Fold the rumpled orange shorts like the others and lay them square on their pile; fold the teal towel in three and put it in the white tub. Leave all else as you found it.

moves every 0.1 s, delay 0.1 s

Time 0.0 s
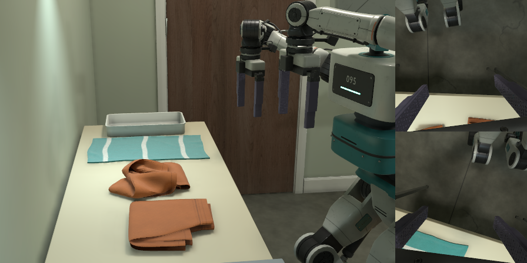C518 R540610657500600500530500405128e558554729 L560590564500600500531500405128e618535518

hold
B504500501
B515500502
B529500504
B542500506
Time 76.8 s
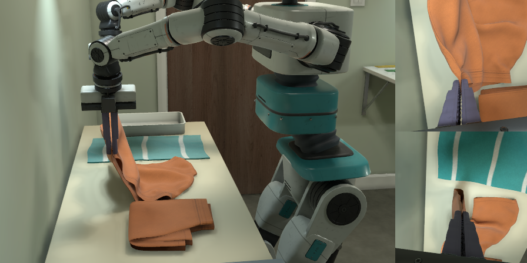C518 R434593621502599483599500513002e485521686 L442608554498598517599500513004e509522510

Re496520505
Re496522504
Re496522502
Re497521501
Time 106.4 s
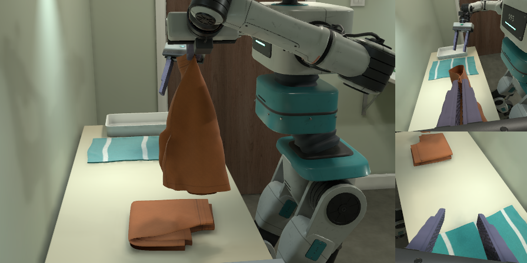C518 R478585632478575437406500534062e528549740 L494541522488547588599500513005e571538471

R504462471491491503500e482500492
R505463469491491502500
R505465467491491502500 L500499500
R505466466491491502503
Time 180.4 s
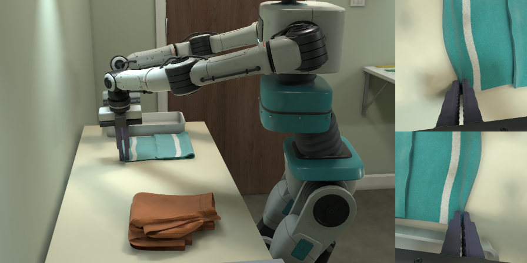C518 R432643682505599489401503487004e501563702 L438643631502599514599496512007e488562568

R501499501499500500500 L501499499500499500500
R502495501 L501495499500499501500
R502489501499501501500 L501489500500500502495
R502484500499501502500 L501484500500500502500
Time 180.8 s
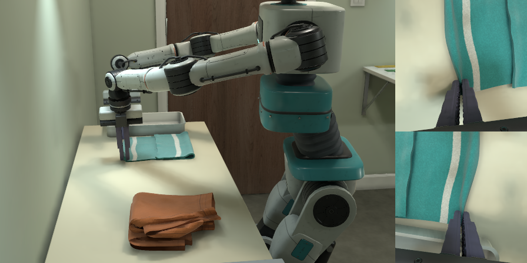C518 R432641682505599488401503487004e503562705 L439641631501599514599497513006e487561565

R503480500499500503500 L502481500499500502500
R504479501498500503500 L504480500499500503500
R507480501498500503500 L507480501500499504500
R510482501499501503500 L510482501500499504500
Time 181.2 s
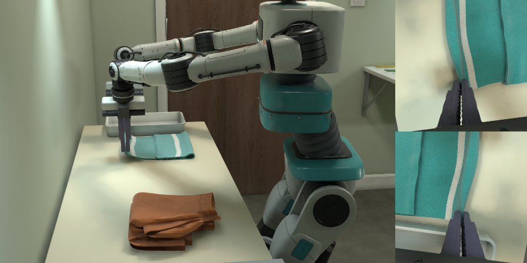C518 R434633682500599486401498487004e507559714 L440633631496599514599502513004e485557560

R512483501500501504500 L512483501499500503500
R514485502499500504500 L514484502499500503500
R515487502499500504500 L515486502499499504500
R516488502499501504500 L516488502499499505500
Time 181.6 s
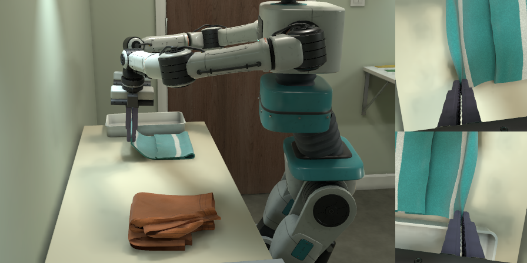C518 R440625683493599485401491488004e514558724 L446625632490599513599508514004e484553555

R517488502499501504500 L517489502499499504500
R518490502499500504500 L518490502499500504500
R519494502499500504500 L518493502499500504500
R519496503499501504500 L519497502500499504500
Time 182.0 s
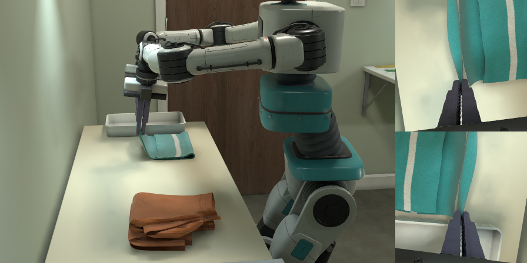C518 R447620684486598485402484489004e523556732 L454620633483598512598515514004e484551552

R520498503499501504500 L520498502500499505500
R520499502499500505500 L520499503499499505500e500501502
R520500502499500505500e524494515 L520500503498499505500e500502504
R520501503499501504500 L521501503499500505500
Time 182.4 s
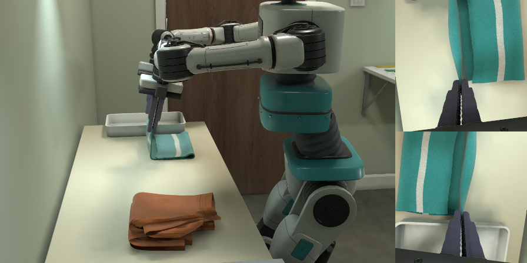C518 R456620685479596484403477490004e534555739 L462620634476596511596522516004e484551552

R519502503499501504500 L520502502499500505500
R519505503499501505500 L519504502499499504500
R518507503499501505500 L519507503499499504500
R518509503499500504500 L519510503499500505500
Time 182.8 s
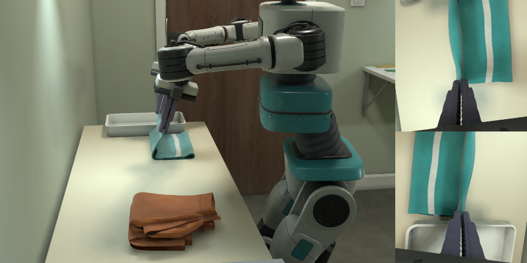C518 R465621686472594483405470492004e545553744 L471621635469595509594529516004e484552555

R518511502500500504500 L517511502499499505500
R517512502500501505500 L516512501499499504500
R515513502499501505500 L515513501499500504500
R513515502499500504500 L514514502500500504500
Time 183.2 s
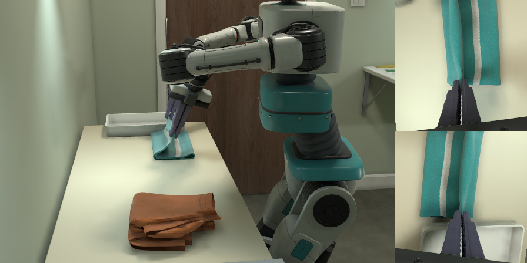C518 R473626687465592483407463493004e554552747 L479626636462592508592536517004e485555559

R512517502499500503500 L512517502500499504500
R510518501499501503500 L510518501499499504500
R508517501500501503500 L508517501499500503500
R506515500500500503500 L505516500500500502500
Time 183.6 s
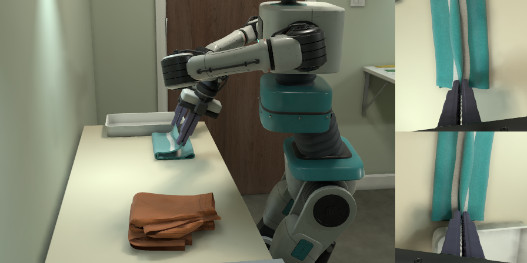C518 R478634687460590482409458494004e559552747 L484634637457590507589542517004e486559563

R503512500 L503513500500500502500
R502509501 L502509500
R501505501 L501505500
hold
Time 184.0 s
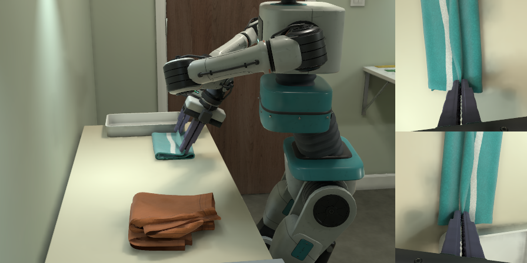C518 R479638688459589482410457494004e559553747 L485639637455589507589543517004e487562564

R500500500500500501500
hold
hold
R500499500500500500514 L500499500500499500514
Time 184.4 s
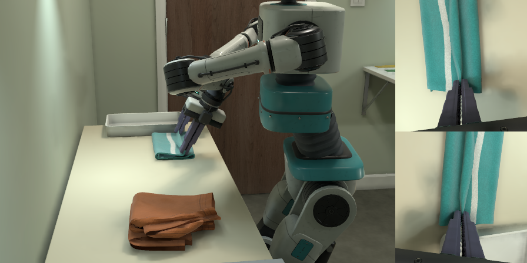C518 R479638688458589482410456494004e559552747 L485639637455589507589543517004e487562564

R499498500 L500498500
L500498500
hold
R500500500
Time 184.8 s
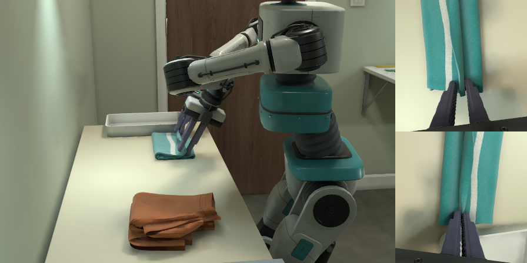C518 R479638688458589482410457494017e559552747 L485638637455589507589543518018e487561564

hold
hold
hold
R501501501501500497500 L501501500500501497500
R503502501501500493500 L502502500501501493500
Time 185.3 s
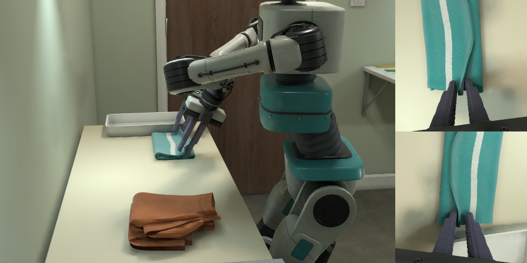C518 R479638688460590482409458494018e559553747 L485638637457590507589542517018e487561564

R505502500501499489500 L505502500502502489500
R507501501502498486500 L509502501502502486500
R510501501502497485500 L511502501502502485500
R513501501502498485500 L512501502502502485500
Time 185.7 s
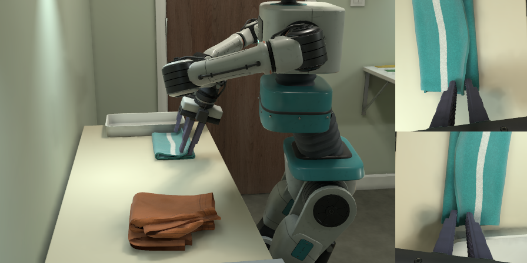C518 R482639688478596483403477491018e553555746 L489639637475596510596523516018e486562558

R515501502502498487500 L514500503502502487500
R516500502501498490503 L516500502502502490503
R516498502501499493500 L516498502501501493500
R515496502501500495505 L516496502500501495505
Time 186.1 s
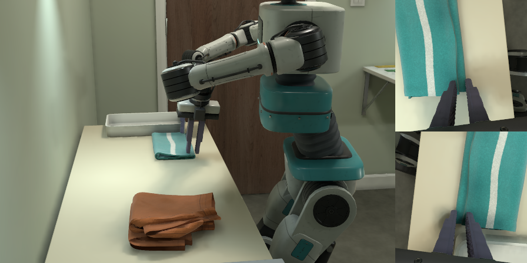C518 R488639689493599485401492488018e550555745 L494639638490599513599508514018e487564556

R513493502501500497500 L513493502
R509490502 L510490501500500499500
R506487501500500499500 L506487501500500499500
R504486500500500498503 L504486501500500499503
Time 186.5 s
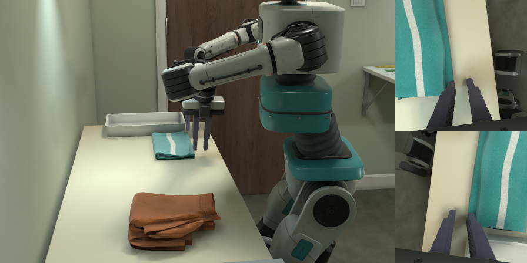C518 R493635690497599486401495488023e552553746 L500635638494599513599504513023e486563557

R502489500 L502488500
R501492500 L500492500
hold
R500499500 L500499500
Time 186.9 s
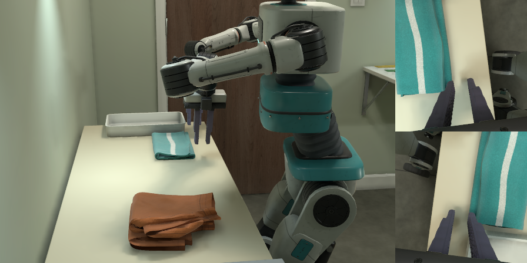C518 R494631690498599486401497488026e553552746 L500631639495599513599504513026e486561557

hold
hold
R498498498500502500503 L500497497500499500504
R496496495500506500506 L499493493500499499512
R494493492501510499500 L499490488501499499500
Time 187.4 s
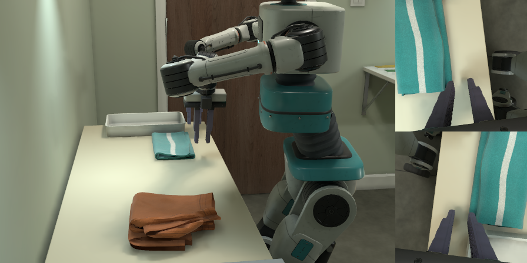C518 R494630689498599486400497491026e552552746 L500630638495599513599503514028e486560555

R492491490502512499510 L499487485501498499510
R491489489502514499500e483499495 L499485482
R491489487502516498504 L499483480500498499509
R491489485501516498500 L499484478500498499500
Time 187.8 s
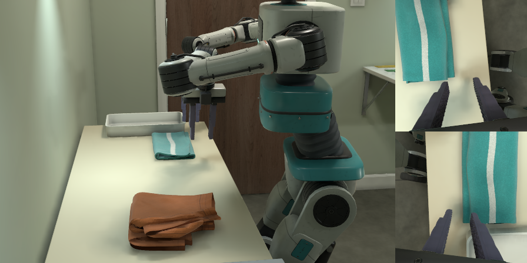C518 R490625684497599489401499514040e544553744 L500622629496599514599502517057e485557547

R491491484501516499503 L499484478499498499509
R491492484502516499500 L500485477499498499500
R492494483502516499500 L501486476500498499508
R492496482502516499500 L500487475500498499500
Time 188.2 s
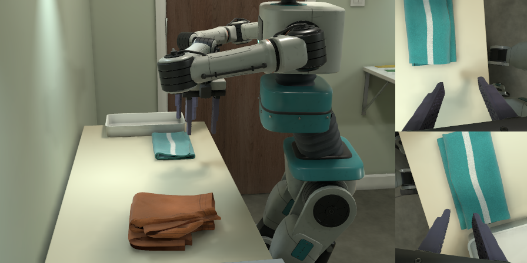C518 R486622677497600492406500535043e535555740 L500616620496599514598501519074e486553536

R493498482502516500504 L500488475499498499507
R493500481502517500500 L501490475499498499500
R494500481502517499500 L501490475499498499506
R494500480502516500500 L501490474499498499500
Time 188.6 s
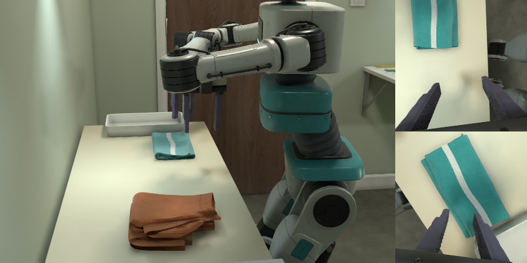C518 R483621669497600496418500558047e526557733 L500611609497599514597500523087e488551525

R494501479502516500500 L501490474499498499506
R496501479502516500500 L502491474
R496501479502516500504 L502492474499499500505
R496501479503516500500 L502492474498498500500
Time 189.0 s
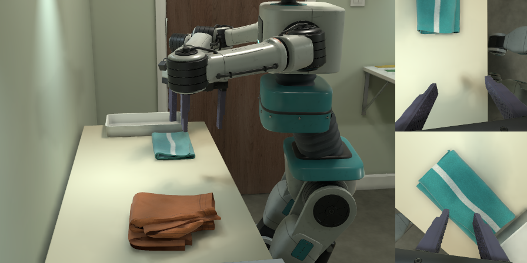C518 R480621659497600501438497578047e516560725 L501606596497599513597499525098e493548513

R497502478503516500500 L502492474498498499505
R497502477502516501500 L502493474
R497503477502516501500 L503494474499499500504
R498503476503516501500 L503495473498498500500
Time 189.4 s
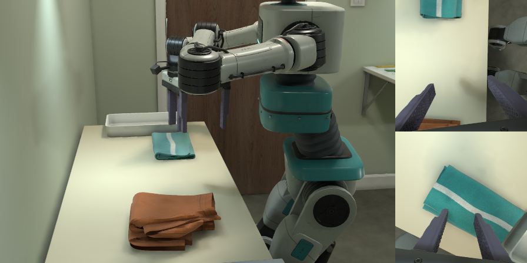C518 R479622649497600506459494591051e508562715 L502603584497599511596499528107e500546502

R499504476503516501500 L502495473e520494478
R499504478503515501500e485496476 L502496475499499500500e520493479
R499504481502513500500e486489479 L503497478499499500503
R499503485501510500500e490493482 L503498483
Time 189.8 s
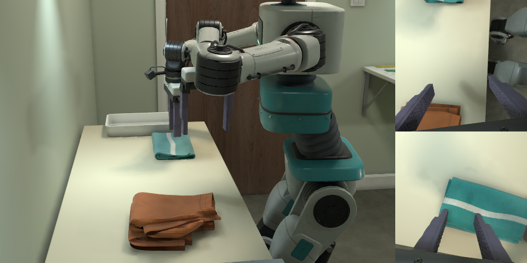C518 R478624640498599511478489597051e501561703 L502601574497599510596500529110e510544492

R500503489501507500500 L501499488498500499500
R500501494 L500500494
R500500498500501501500
hold
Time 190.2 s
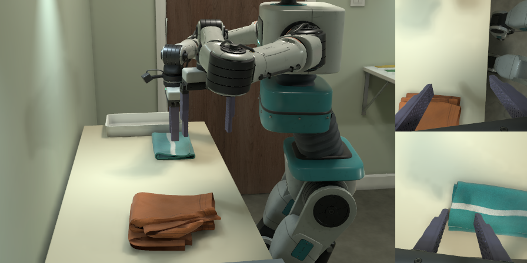C518 R478625636499599512487488598051e500561700 L503601570498600508596500529110e512544490

hold
R500504500
R500509501501500500503 L500500500
R500514501502500500500
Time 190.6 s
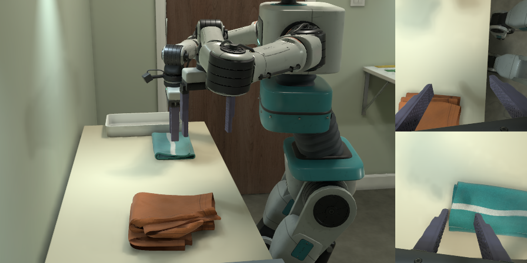C518 R478626636498599512488487598051e500562700 L503601570498600508596500529110e512544491

R501518500502500500500
R501521500502500500500
R500522501
R500522500
